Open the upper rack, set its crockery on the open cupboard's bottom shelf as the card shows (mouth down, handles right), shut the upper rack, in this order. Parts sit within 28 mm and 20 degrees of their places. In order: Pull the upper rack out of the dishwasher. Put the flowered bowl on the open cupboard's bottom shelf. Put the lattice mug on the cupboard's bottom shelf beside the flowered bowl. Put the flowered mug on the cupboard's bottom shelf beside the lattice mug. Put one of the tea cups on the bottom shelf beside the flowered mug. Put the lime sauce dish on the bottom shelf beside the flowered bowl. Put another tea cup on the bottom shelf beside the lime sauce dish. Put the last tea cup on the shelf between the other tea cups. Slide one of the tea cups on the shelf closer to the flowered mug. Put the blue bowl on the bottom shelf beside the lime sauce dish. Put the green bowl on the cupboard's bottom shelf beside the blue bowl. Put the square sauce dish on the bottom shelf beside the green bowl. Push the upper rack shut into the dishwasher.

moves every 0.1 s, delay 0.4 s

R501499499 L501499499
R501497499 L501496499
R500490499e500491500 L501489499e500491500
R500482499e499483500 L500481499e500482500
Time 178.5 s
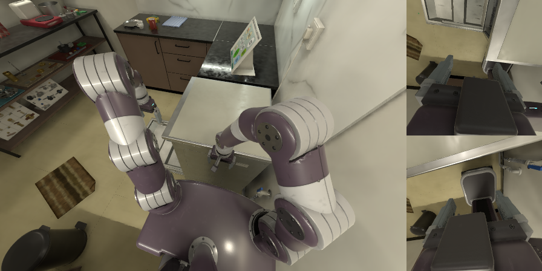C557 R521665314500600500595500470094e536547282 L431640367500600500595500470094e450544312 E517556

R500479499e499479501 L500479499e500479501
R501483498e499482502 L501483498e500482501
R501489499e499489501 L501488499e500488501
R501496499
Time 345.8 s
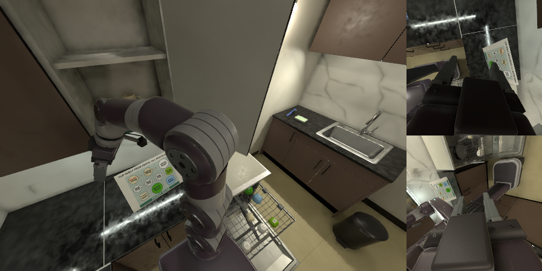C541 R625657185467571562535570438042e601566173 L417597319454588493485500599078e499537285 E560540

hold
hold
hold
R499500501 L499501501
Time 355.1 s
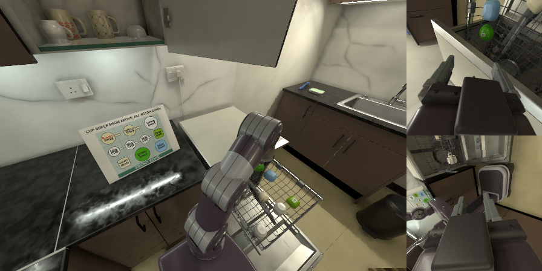C541 R625657184467571562534570438042e601567172 L591654380540573556429563468089e537558317 E560540

L542529479508529509500
L541530478509528509500
L540531479511527509500
L538532479512527509500
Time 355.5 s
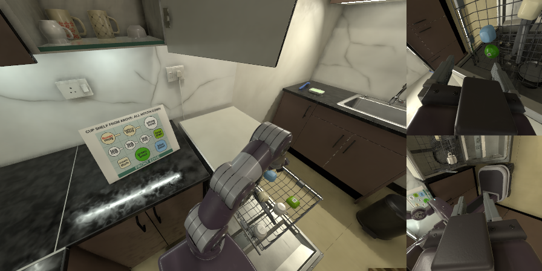C541 R625658184467571562534570438042e601567172 L612666372548577542414550508089e548568320 E560540

L538533479513527509500
L537533479514525508500
L532533481513522506500
L526533484512518505500
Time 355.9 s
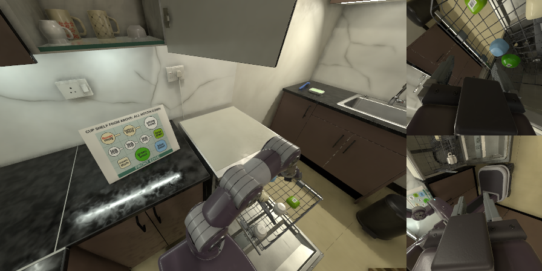C541 R625658184467571562534570438042e601567172 L630679363552580532420532550089e560582320 E560540

L517533490509512503500
L508530496504506500500
L503525499502503499500
L500519500
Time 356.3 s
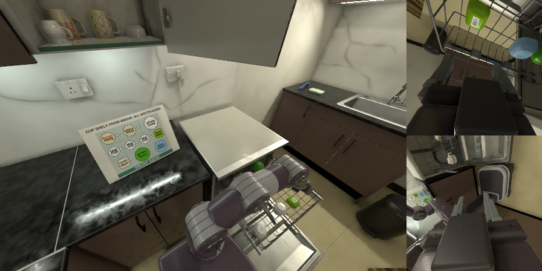C541 R624658184467571562534570438042e600567172 L646694354552581528442509581089e570600316 E560540

L499511501
hold
hold
hold
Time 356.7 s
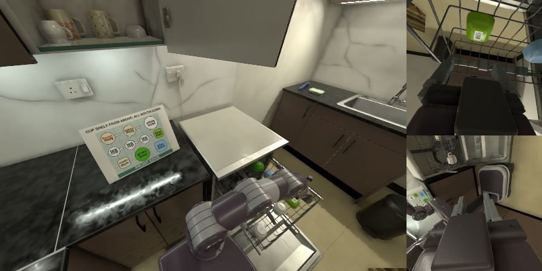C541 R624658184467571562534570438042e600567172 L651708351553580529452500588089e573616313 E560540

hold
hold
hold
L498498500
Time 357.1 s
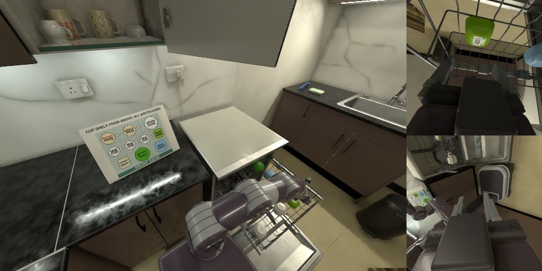C541 R624658184467571562534570438042e601567172 L651711351553580529452500588089e573619313 E560540

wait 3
L499505499499499500500
L499511499499498500500
L499516500500498500500
L498518500500498500500
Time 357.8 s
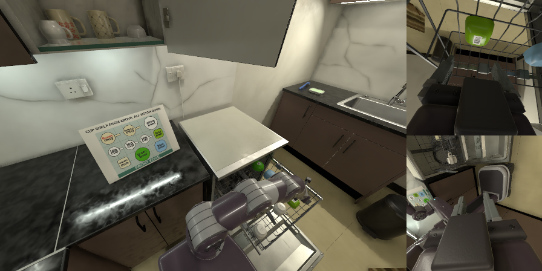C541 R624658184467571562534570438042e601567172 L651710351553580529452500588089e573619313 E560540

L499518500
L499518500
L499519500
L499518500
